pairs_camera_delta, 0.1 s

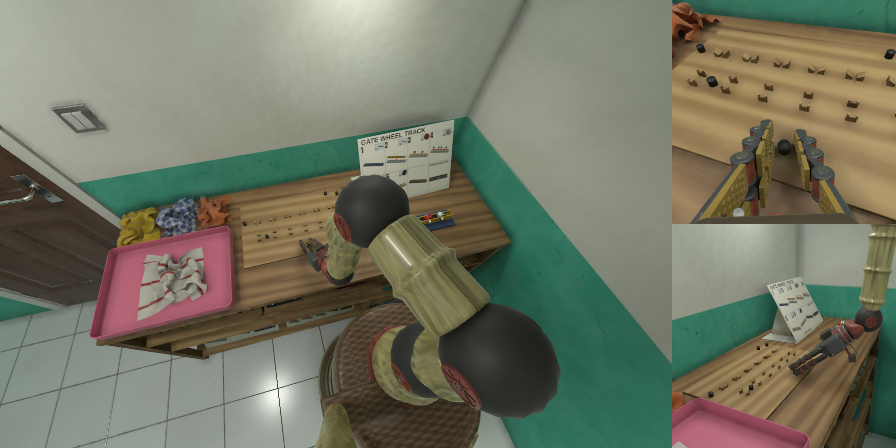R -111 77 1001, -44 -24 87, 83 -48 29, 23. Base. Camera 933, 0 -52 -85

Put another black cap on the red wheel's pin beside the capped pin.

position x=+0 y=+0 z=+1 rotation rx=+0.1 ry=+0.0 rz=+0.0 grip=-12
